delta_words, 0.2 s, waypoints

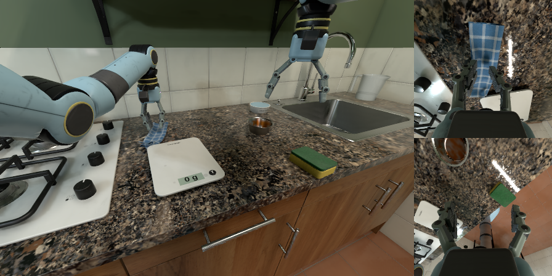R 228 119 431, 0 100 0, 91 0 -41, 104. L -193 254 560, 1 100 0, 100 -1 10, 26. Head 24 29. Camera 289, 0 48 88, 100 0 0

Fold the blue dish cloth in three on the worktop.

R right 0 L left 1 down 21 away 1 tipaway 0
